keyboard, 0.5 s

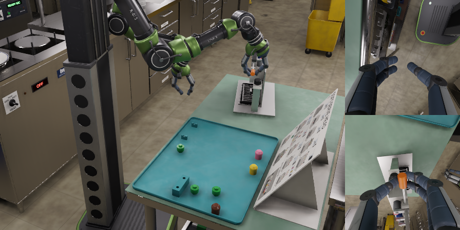R 329 660 1449, -1 97 22, -98 -5 21, 11, tips 0 -14 144, 12 13 146, -12 14 146. L 60 862 1663, 19 98 -4, -96 19 20, 20, tips 0 19 145, 12 -18 147, -12 -18 147. Base. Camera 1772, 0 51 86, 100 0 0

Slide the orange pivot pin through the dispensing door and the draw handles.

R> d3 f1 w13 x11
